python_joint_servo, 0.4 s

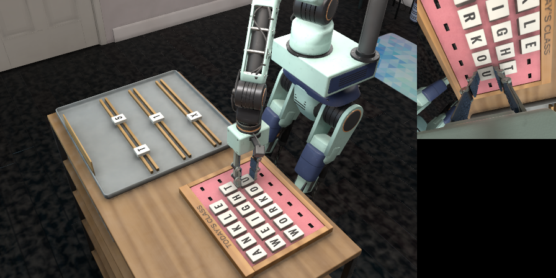R joints -22 42 10 108 -13 31 -49, 438 237 44, 0 0 -100, 100 0 0, 41. Torso joints 407. Base. Camera 976 943 957, -38 -65 -66, -85 52 -1
arm.servo_j([-0.388, 0.734, 0.174, 1.884, -0.227, 0.539, -0.857])
arm.gripper.move(0.041)
torso.move(0.407)
base.move(0.000, 0.000, 0.000)

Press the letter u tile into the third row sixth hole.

arm.servo_j([-0.388, 0.736, 0.173, 1.883, -0.227, 0.538, -0.857])
arm.gripper.move(0.056)
